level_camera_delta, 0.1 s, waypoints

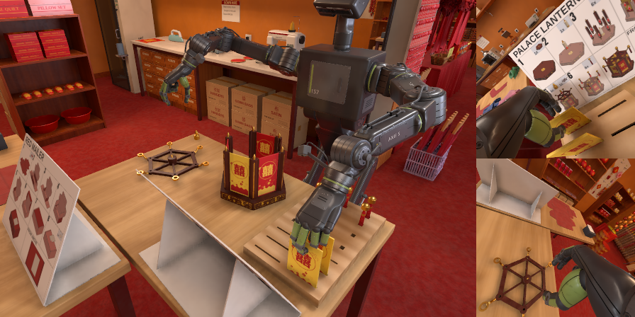R -236 382 1107, 0 100 -1, -96 0 -28, 52, tips 15 13 124, 24 81 126, 6 80 125, -10 40 66, -21 39 59. L 153 501 491, 0 100 1, 70 0 72, 25, tips 15 -27 124, 23 -66 125, 6 -67 125, -10 -40 66, -22 -39 60. Base. Camera 626, 0 50 87, 100 0 0

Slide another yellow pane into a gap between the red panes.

R500500500t500499500m500500500r500500500l500500500 L499509501500500500501t500500500i499500500m500500500r499500500l500500500 B500500500
